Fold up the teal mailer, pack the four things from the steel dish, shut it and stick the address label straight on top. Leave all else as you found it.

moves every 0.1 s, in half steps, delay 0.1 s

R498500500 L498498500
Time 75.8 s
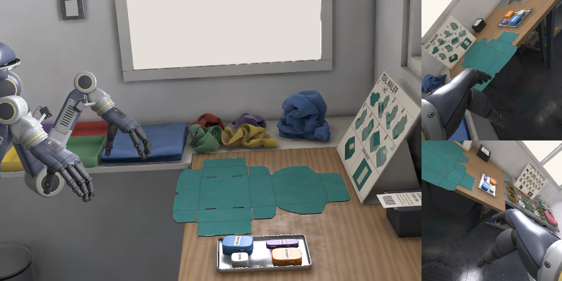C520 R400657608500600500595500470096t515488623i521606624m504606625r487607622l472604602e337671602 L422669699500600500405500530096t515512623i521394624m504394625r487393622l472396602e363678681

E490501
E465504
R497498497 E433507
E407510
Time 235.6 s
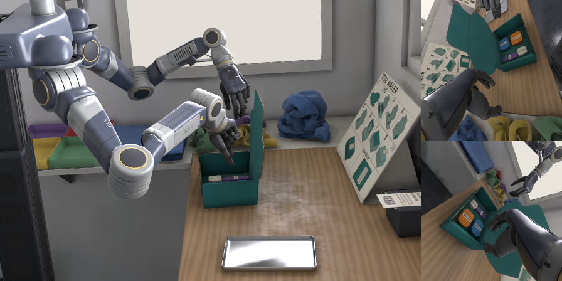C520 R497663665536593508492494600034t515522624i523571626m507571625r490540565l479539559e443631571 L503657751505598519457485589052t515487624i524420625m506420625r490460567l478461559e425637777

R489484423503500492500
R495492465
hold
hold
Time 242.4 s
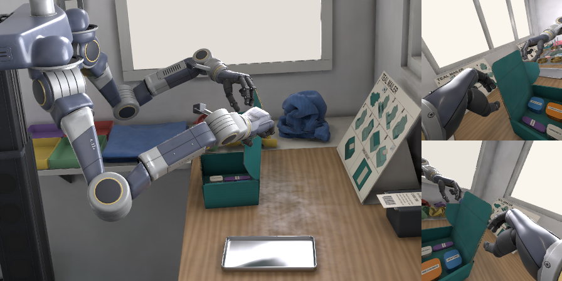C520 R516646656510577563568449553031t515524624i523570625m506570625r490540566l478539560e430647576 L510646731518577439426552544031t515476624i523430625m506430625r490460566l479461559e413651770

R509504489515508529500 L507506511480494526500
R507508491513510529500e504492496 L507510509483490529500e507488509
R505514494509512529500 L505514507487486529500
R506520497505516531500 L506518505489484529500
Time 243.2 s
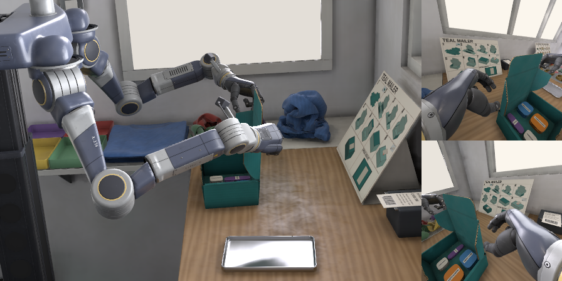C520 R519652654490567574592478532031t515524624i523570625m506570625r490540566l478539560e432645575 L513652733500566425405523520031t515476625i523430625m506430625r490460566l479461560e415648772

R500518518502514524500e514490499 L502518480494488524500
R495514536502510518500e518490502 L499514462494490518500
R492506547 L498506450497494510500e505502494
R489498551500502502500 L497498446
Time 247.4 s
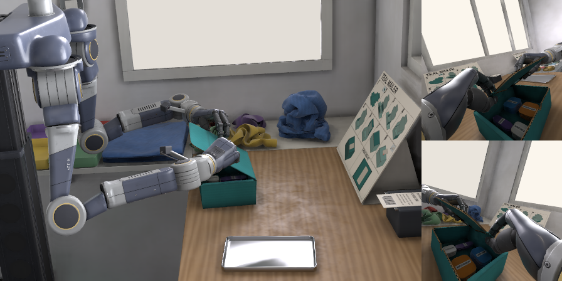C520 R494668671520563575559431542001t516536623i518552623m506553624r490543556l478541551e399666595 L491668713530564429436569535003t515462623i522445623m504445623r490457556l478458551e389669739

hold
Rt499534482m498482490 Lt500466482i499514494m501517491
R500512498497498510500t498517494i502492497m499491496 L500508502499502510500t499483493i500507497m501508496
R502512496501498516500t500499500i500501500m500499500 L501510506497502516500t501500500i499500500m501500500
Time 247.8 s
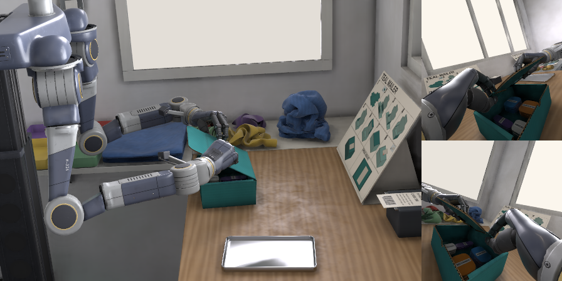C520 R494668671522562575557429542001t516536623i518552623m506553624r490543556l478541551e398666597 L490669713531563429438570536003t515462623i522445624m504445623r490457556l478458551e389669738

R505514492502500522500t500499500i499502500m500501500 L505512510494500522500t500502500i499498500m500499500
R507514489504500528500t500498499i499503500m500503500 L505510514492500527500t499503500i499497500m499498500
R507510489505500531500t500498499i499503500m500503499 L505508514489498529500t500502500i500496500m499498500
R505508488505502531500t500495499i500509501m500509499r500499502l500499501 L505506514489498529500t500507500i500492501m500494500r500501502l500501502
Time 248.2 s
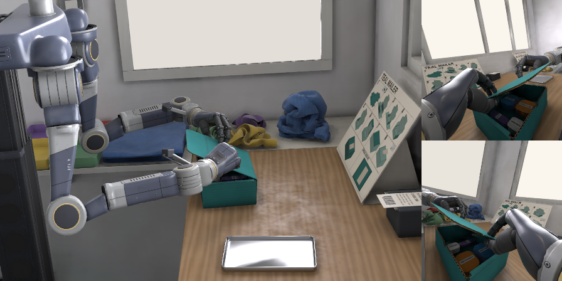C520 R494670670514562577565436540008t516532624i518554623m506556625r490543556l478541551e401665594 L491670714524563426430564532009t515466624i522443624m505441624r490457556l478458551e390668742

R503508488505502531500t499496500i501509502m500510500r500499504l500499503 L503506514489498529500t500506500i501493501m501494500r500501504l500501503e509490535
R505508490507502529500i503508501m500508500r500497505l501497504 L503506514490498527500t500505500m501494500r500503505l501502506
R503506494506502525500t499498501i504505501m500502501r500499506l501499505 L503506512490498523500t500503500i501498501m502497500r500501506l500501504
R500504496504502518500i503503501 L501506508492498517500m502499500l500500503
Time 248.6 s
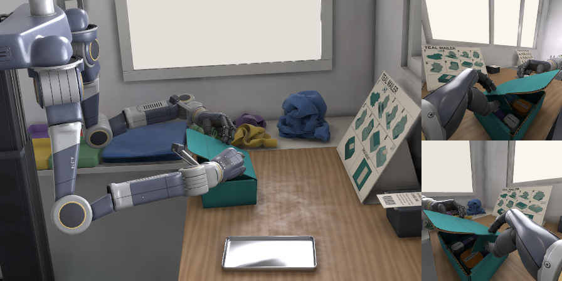C520 R495672668501560580579451537024t515526624i518563624m506567625r490541559l478540553e404663589 L491671717511560421417550526026t515474624i523435625m505432625r490459559l478459553e392666749

R500502498503500510500t500504500i503501501r500500504l500500504 L500502504495498510500r500499503l500500502
Rt501509499i502498500m500496499r500500501l500500501 Lt501495499i500501499r500500503l501501503
Rr500500499l500501499 L498500500t501490499i500503499m499504499r500500501l501501501
Ri500498499r500500497l501501498 Lr500500498l501500498
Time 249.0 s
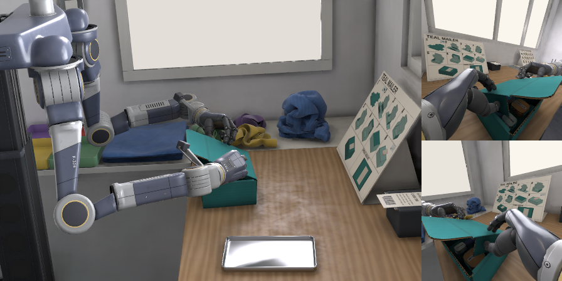C520 R496672667494557582584459535026t514526624i523566626m507570626r490540565l479539558e406662587 L492672718506557418412541523030t514476624i523434625m507428625r490459565l478460558e393666750

Rr500500497l501501498 Lt501493499
Rt501502499i500501500m499497499r500500497l500500498 Lr500500497
Rt501501499m499498499r500501498l500500498 Lr500499498l500499498
Rt501499500i500502500 Lr500499498
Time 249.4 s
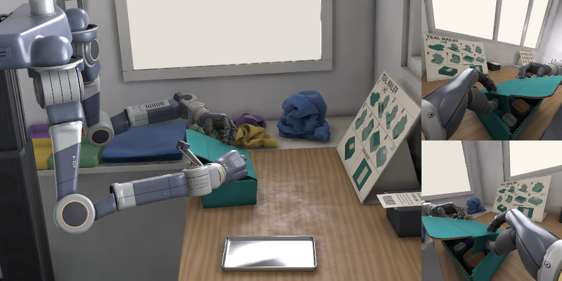C520 R496672667494557582584459535022t515530624i523564625m507570626r490540561l479540556e406662587 L492672718506557418412542523022t515469624i523436625m507428626r490459563l479460556e393666750

L498500500502502500500r500500498
R499500494t501499500i500502500r500500502l500500501 L500500500507510493500t501499500i500499500r500501500
R497496488t501497501i500503501m500499500r500499504l500500502e499494490 L500502500514518483500t501503500i500497500r500500502l500500502
R497494484t500496501i501504501r500499505 L500502500518520478500t500506501i500496501m500503500r500501505
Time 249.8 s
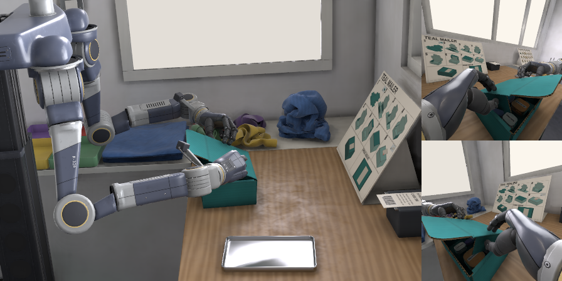C520 R496672667494557582584459535025t515528624i523566625m506571625r490541560l479540555e406662587 L492672719505559419414543527021t515469624i523436625m507429625r490459561l479459555e394665752

R497494484r500500504l500500502 L500502500518522476500
R498492474t500498500 L500502500518522478500r500500502l500500502
R499488462498502500500l500500502 L500502498520522478500m499503500r500500501
R493470463490506497500 L500502496520522480500
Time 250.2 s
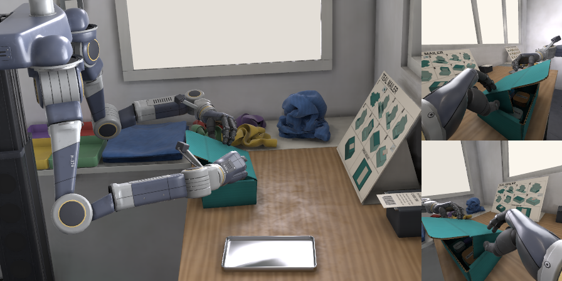C520 R496671662494557582584459535030t515525625i524570626m506570625r491540566l478540557e405661586 L492673719503569427428552546028t515474624i523432626m507430626r490460565l478460557e399662758

R482454474480510496500e488474455 L500500496522524482500l500501501
R475446490472512496500l500499501 L500500496523524484500m500502500l501501501
R472446504468514493500 L501498494525522486500i501499500m500502499
R473452516470516493500 L501498494527522488500e529472531
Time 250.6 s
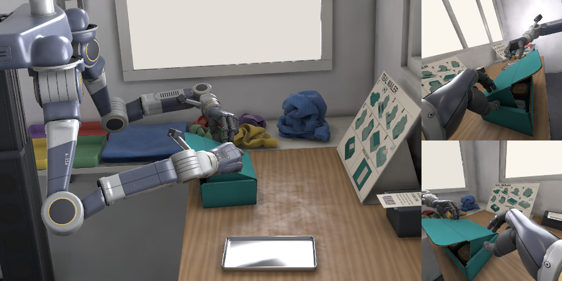C520 R494664656500566575586461534030t515524624i524570626m506570625r491541566l478540558e402656577 L493674719502578437444553563028t515475624i523432626m506432626r490460566l478460559e405658763

R476458524472518494500 L500498496527522488500
R481466536473520492500 L500498496527522488500m501500500
R486472547473524492500 L500498496525522488500m500499501
R489478553475526492500 L500500498517514491500i500501500
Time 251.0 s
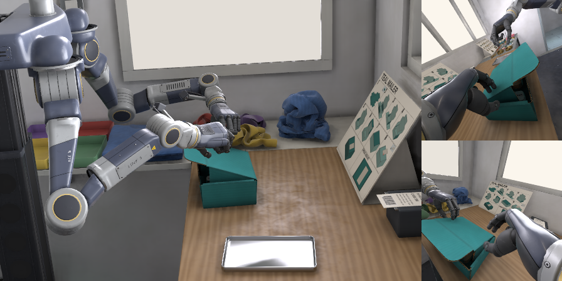C520 R489654661514582555588464531030t515524624i524570626m506570625r491541566l478539559e406655576 L494674719501590456463541583028t515475624i524431626m506433625r490460566l479461559e412652769

R491484555477524492500 Li500502499m500499500
R489490555479524492500e573510561 L498500500i499502499
R491492553481522492500e586496552 Li499503499
R493490554481520490500e593486560
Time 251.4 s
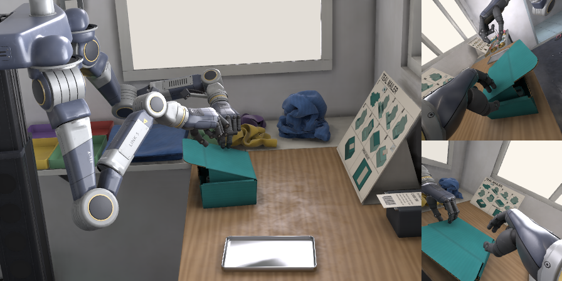C520 R487651673527589536591464521030t515524624i524570626m506570625r491541566l478539559e420661591 L494674719502593463470536588028t515475624i524430625m506432625r490460566l479461559e414650770

R493490558481522490500e596478575
R493490562479522492500e595468587
R492490566477522492500e587458602 Li500503500
R490488565479522490500e573456607
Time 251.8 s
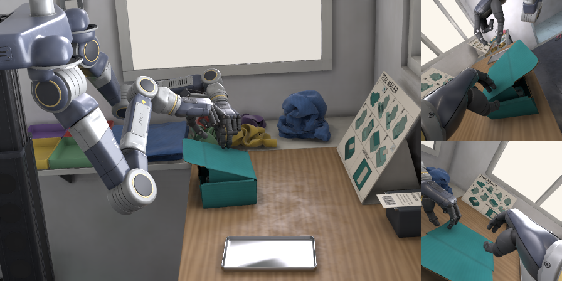C520 R487649684537591517591461511030t515524624i524570626m506570625r491541566l478539559e440656607 L494674719502593463470536588028t515475624i524431625m506432625r490460566l479461559e414650770

R490490543487516493500e540470574
hold
hold
hold
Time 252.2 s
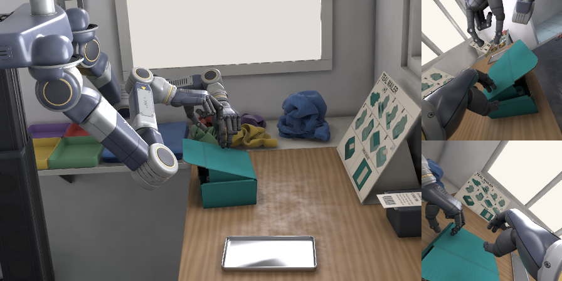C520 R486647693543590502590457504030t515524624i524570626m506570625r491541566l478539559e450650623 L494674720502593463470536588028t515475624i524432625m506432625r490460566l479461559e414650770

hold
hold
R498500502
hold
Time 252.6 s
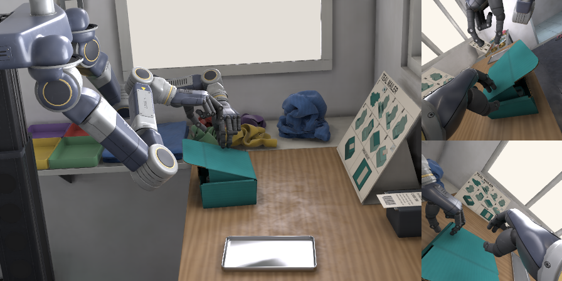C520 R486647693543590502590457505030t515524624i524570626m506570625r491541566l478539559e450650622 L494674719502593463469536588027t515475624i524433625m506432625r490460566l479461559e414650770

Li500501500
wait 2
Rt500499500i500501500m500501500
Rt500492501i499509502m500505501r500499504l501500501 Li499500500
Rt500480502i499521502m499517502r499499522l502497511
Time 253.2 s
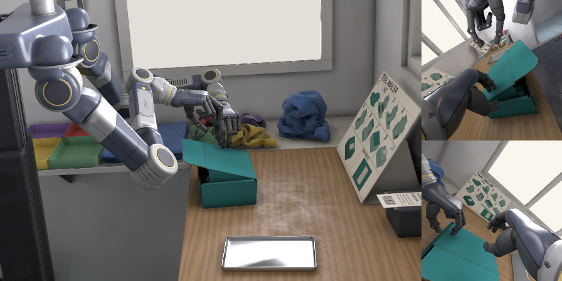C520 R486647693542591502590457505031t515524624i524570626m506570625r491541566l478539559e450650623 L494674719502593463469536588027t515475624i524432625m506432625r490460566l479461559e414650770

Rt500470500i498530499m498527501r497523548l499507536
R498500498t500472497i497522497m498529499r497552550l495539547
Ri498514497m498520498r498564530l491565529 Li501500500
Ri499506498r500540508l492554507
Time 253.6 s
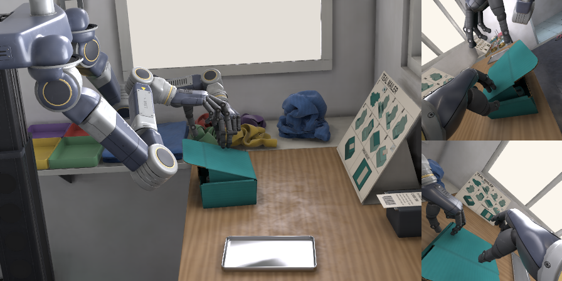C520 R486647693542590502590457505093t515492624i521601626m505600627r487574621l475560606e450650623 L494674719502593463470536588028t515475624i523432625m506432625r490460566l479461559e414650770

Rr500517498l499524496
Rr500508498l501507497
Rr500506499l501505497
R496500498t500506501i500496501m500498500r500498500l500499500 Lt500502500i500497500m500498500
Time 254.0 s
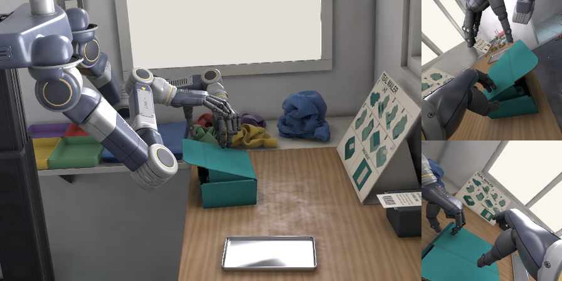C520 R486647693542591502590457505096t515488623i521605624m504606625r487605622l472601604e450650623 L494674719502593463469536588028t515475624i524432625m506432625r490460566l479461559e414650770

R488514497t500515501i500485501m500489500r500488500l500491504 Lt500511500i500487500m500489500
R478534498t500509501m500488500l500495502 Lt500519500i500476499m500481500
R474544496500500498500t500506500i500495500m500489500r500491500l500497501 L498502498t500524500i500467497m500476500
R472546494t500503500i500499500m500495500 Lt500526499i499464494m500475500
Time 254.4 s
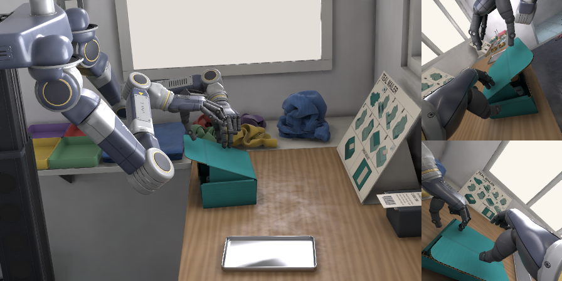C520 R483653693543590502590457505079t515499624i521591625m504595625r487595622l473592608e448652622 L494674719502593463470536588058t515488625i524414625m506417625r490460566l479461559e414650770

R472546494t500504500i500498500m500501500r500497500 Lt501520498i500478496m500480500
R474546496500500498500t500510501i500493500m500499500e476518482 Li500497500
R476546496500500496500t499500500i500499500m500498500e478516482 L507486491504502500500i500507503
R480546496501500494500e474516482 L518472479510506499500i500507503m500499500
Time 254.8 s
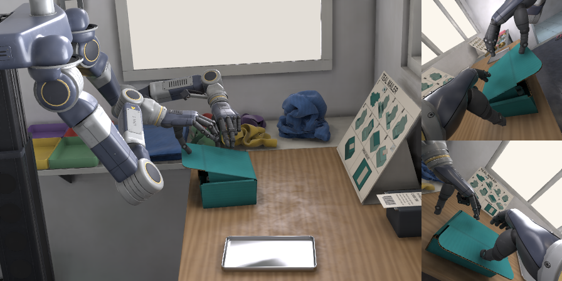C520 R478661692544590502590456505071t515505625i521589625m504593625r487591622l473589609e441657618 L494674719502593463470536588096t515511623i523387621m506394626r490460566l479461559e414651770

R484542497501500494500t499494500i500503500e478512482 L536478461518512498500
R490536497501500494500t500495500 L551496444526516498500
R496522498t500496500 L560504437528518498500
Rt500497499 L562506437530516499500
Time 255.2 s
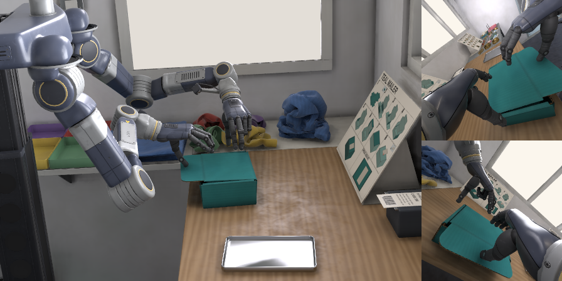C520 R475671692548588503588452505072t515503625i521591625m504591625r487591622l473589609e436660614 L503671711500598478479521595096t516512623i523394624m507393625r490460566l479461559e427643770

L559506441528516496500
L553510444526516496500
L531520463518510498500e550466458
L507532485508504497500
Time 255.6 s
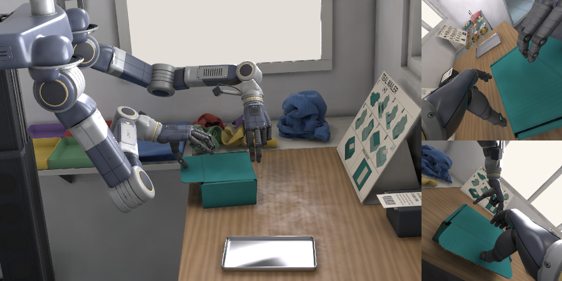C520 R475672692548588503588452505074t515502624i521591625m504591625r487591622l473589609e436660614 L515673700499600497490503599096t516512623i523394624m507393625r490460566l479461559e447631759

R498500500 L496530498
Rt499500500 L492520499
Rt500500501 L496510500
hold
